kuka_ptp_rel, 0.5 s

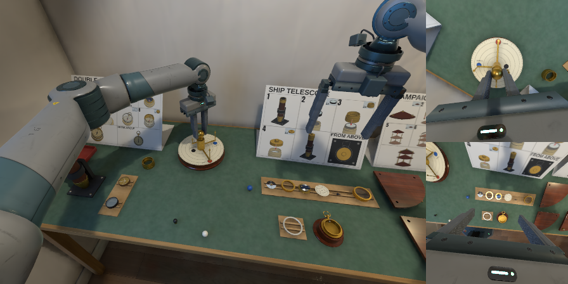R joints 102 43 -84 102 -78 102 -119, 590 -237 305, 0 0 -100, 0 -100 0, 128. L joints 86 24 -88 69 86 -89 -87, 741 174 113, 0 0 -100, -75 66 0, 32. Torso joints 676. Base. Head 10 42. Camera 139 15 628, 73 13 -67, 17 -99 0

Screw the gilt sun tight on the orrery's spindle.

R: PTP_REL {A1 0.08, A2 -0.01, A3 0.03, A4 0.03, A5 0.06, A6 0.06, A7 0.06}
L: PTP_REL {A1 0.77, A2 0.29, A3 -1.45, A4 0.58, A5 0.85, A6 1.13, A7 -58.30}
L: GRIP(1.0)
